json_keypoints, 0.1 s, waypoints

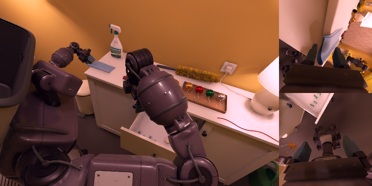R 527 -55 532, 0 0 -100, 0 -100 0, 94. L 438 684 233, 62 -62 -48, 34 -33 88, 47. Camera 360 -423 972, 31 64 -71, 93 -36 8
{"right": {"points": [527.2, -54.5, 651.6, 526.9, 2.3, 531.5, 526.9, -111.7, 531.8]}, "left": {"points": [363.0, 758.4, 290.4, 449.2, 673.0, 262.4, 426.1, 695.2, 203.6]}}

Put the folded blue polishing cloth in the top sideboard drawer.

{"right": {"points": [527.3, -55.0, 651.4, 527.3, 2.0, 531.4, 527.3, -112.0, 531.4]}, "left": {"points": [371.3, 749.9, 286.2, 457.0, 665.2, 256.5, 435.1, 686.1, 201.0]}}
